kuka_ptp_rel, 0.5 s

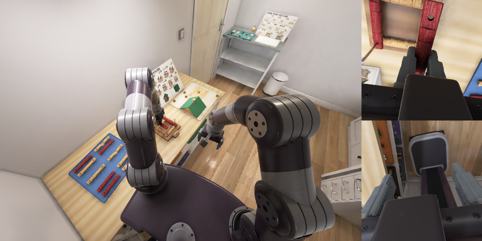R joints -38 24 16 109 0 31 38, 349 34 250, 0 0 -100, 0 -100 0, 94. L joints 32 34 36 86 0 25 -131, 395 396 145, -1 0 -100, -99 16 1, 21. Torso joints 874. Base. Head 26 55. Camera 8 34 889, 52 25 -82, 44 -90 0

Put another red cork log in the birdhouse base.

R: PTP_REL {A1 0.07, A2 0.02, A3 0.00, A4 -0.02, A5 0.04, A6 0.01, A7 -0.10}
L: PTP_REL {A1 -0.31, A2 0.86, A3 0.09, A4 -0.57, A5 -0.04, A6 -0.28, A7 -0.18}
L: GRIP(18.3)
